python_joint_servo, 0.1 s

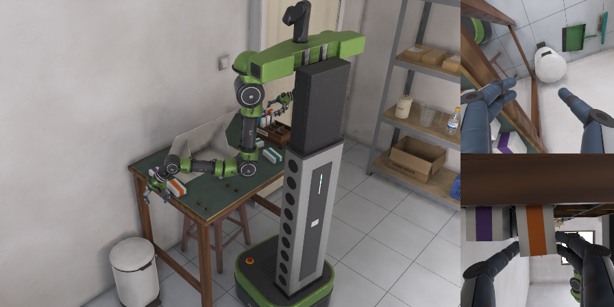R joints 36 25 60 -103 93 -22, 545 -315 937, -15 93 -34, -98 -19 -7, 49, tips 0 -32 144, 12 33 147, -12 33 147. L joints 61 -5 106 -4 -55 -162, 309 596 830, 17 3 -98, 26 96 7, 65, tips 0 42 146, 12 -40 146, -12 -40 147. Torso joints 657. Base. Camera -1218 1221 2168, 68 -48 -55, -57 -82 0
right.servo_j([0.634, 0.436, 1.050, -1.793, 1.630, -0.385])
right.gripper.move(0.049)
right.move_thumb(0.000, -0.032, 0.144)
right.move_index(0.012, 0.033, 0.147)
right.move_middle(-0.012, 0.033, 0.147)
left.servo_j([1.056, -0.096, 1.842, -0.064, -0.962, -2.820])
left.gripper.move(0.065)
left.move_thumb(0.000, 0.042, 0.146)
left.move_index(0.012, -0.040, 0.146)
left.move_middle(-0.012, -0.040, 0.147)
torso.move(0.657)
base.move(0.000, 0.000, 0.000)

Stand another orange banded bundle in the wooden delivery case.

right.servo_j([0.633, 0.448, 0.983, -1.798, 1.616, -0.441])
right.gripper.move(0.034)
right.move_thumb(0.000, -0.006, 0.136)
right.move_index(0.012, 0.009, 0.141)
right.move_middle(-0.012, 0.009, 0.141)
left.servo_j([1.057, -0.096, 1.841, -0.064, -0.962, -2.821])
left.gripper.move(0.066)
left.move_index(0.012, -0.041, 0.146)
